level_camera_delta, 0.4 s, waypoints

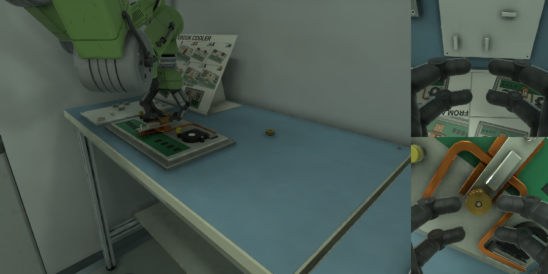R -118 247 726, -6 100 1, -98 -6 19, 32, tips 18 -24 131, 18 24 131, -18 23 131, -18 -24 130. L -185 178 1027, 0 100 0, -66 0 75, 15, tips 18 15 130, 18 -16 131, -18 -15 130, -18 15 130. Base. Camera 283, 0 39 92, 100 1 0

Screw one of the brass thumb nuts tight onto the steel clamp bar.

R495501502503468502491t500504500i500495500m500495500r500505500 L500500500500500500501t500500500i500500500m500499500r500500500 B500500500
